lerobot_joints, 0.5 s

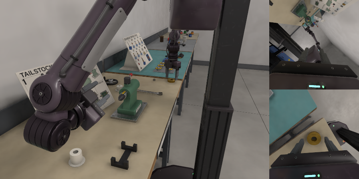R joints 48 93 -124 110 -15 -18 38, 136 -433 34, 0 0 -100, -82 57 0, 73. L joints 82 75 -147 62 -20 113 -37, 288 446 270, -9 -100 0, 71 -6 71, 40. Torso joints 931. Base. Camera 61 931 494, 23 -90 -38, -97 -25 0
{"right_j1.pos": 48.2, "right_j2.pos": 92.7, "right_j3.pos": -123.6, "right_j4.pos": 110.4, "right_j5.pos": -15.4, "right_j6.pos": -18.1, "right_j7.pos": 38.0, "right_grip.pos": 66, "left_j1.pos": 82.2, "left_j2.pos": 75.3, "left_j3.pos": -146.5, "left_j4.pos": 62.2, "left_j5.pos": -19.9, "left_j6.pos": 113.1, "left_j7.pos": -37.3, "left_grip.pos": 36, "t1.pos": 931.3, "forward.pos": 0.0, "left.pos": 0.0, "turn_left.pos": 0.0}

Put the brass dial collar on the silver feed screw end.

{"right_j1.pos": 46.4, "right_j2.pos": 88.3, "right_j3.pos": -124.7, "right_j4.pos": 106.6, "right_j5.pos": -12.3, "right_j6.pos": -17.6, "right_j7.pos": 39.4, "right_grip.pos": 66, "left_j1.pos": 82.2, "left_j2.pos": 75.3, "left_j3.pos": -146.6, "left_j4.pos": 62.2, "left_j5.pos": -19.9, "left_j6.pos": 113.1, "left_j7.pos": -37.3, "left_grip.pos": 36, "t1.pos": 931.3, "forward.pos": 0.0, "left.pos": -0.1, "turn_left.pos": 0.0}
